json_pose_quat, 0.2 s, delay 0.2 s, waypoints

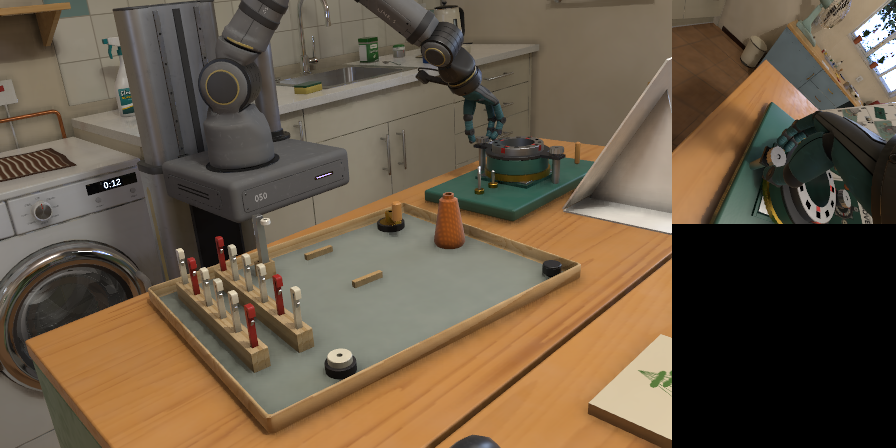R 370 377 958, 0 -3 -100, 23 97 -3, 34, tips 13 16 105, 18 63 105, 3 63 105. Base. Camera 1102 -630 1264, -72 59 -36, 66 75 -9
{"arm": {"position": [0.370, 0.377, 0.958], "rotation": [0.003, 0.117, 0.993, -0.015], "gripper": 0.034, "thumb": [0.013, 0.016, 0.105], "index": [0.018, 0.063, 0.105], "middle": [0.003, 0.063, 0.105]}, "base": [0.000, 0.000, 0.000]}

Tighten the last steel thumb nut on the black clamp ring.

{"arm": {"position": [0.371, 0.379, 0.960], "rotation": [0.001, -0.397, 0.918, -0.001], "thumb": [0.012, 0.016, 0.105], "index": [0.018, 0.064, 0.106]}, "base": [0.000, -0.001, 0.000]}
